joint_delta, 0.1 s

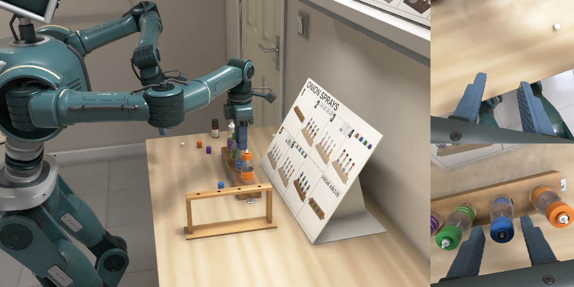R joints 91 20 -91 68 -89 89 -131, 562 -105 978, 0 0 -100, -1 -100 0, 44. L joints 105 16 -99 115 -90 75 -113, 362 -26 1011, 17 -11 -98, -54 -84 0, 38. Torso joints 412. Base. Camera 301 -1313 1575, 14 89 -44, 98 -17 -4

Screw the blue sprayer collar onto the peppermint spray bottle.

B500500500
